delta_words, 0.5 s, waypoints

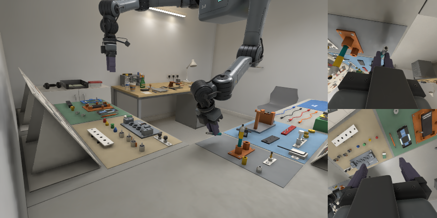R -277 73 977, 0 100 0, -40 0 91, 94. L 228 296 719, 41 86 30, -59 0 81, 12. Base. Camera 360, 1 28 96, 100 -4 0

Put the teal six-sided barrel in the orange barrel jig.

R right 1 L right 75 up 26 near 19 tipnear 21 ccw 2 tipleft 27 close 12
